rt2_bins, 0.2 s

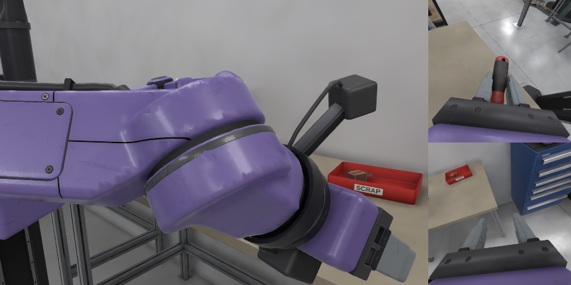R 696 -270 205, 50 65 -57, 80 -60 0, 58. L 450 209 153, 24 -72 -64, -95 -32 0, 32. Base. Camera 654 -585 381, -29 92 -25, 95 30 -2

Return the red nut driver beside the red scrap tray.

0 128 128 128 128 128 128 98 129 130 129 128 128 132 195 128 128 128
